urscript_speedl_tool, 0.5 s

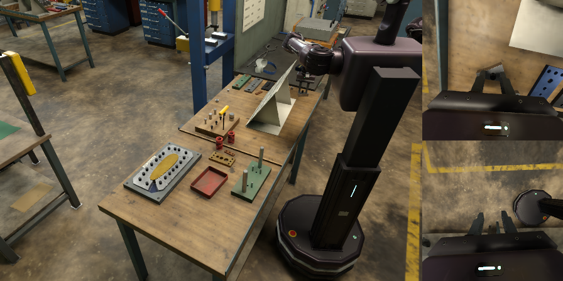R 1092 752 1461, 17 98 -8, -45 0 -90, 40. L 585 932 1641, 0 100 0, -94 0 34, 32. Base. Camera 1826, -1 63 77, 100 2 0

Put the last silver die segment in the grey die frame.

speedl(in_tool([0.000, 0.000, 0.000, 0.00, 0.00, 0.00]), a=5) # right
rq_move(163) # right
speedl(in_tool([0.001, -0.001, 0.004, 0.00, 0.00, 0.00]), a=5) # left
rq_move(255) # left
set_base([0.000, 0.000, 0.000])
